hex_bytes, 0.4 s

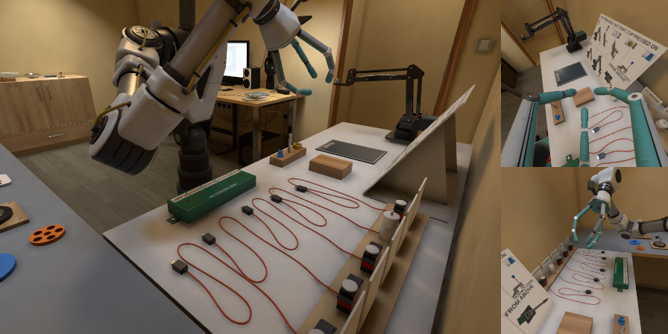R 159 71 681, 62 65 44, 10 49 -87, 42, tips 0 -25 200, 25 15 200, -25 15 200. Camera 358, 1 40 91, 100 -1 0

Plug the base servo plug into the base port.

77F8EF8047666A8B4EDCC8008237FA7CF7DD7FA8317DC7FA
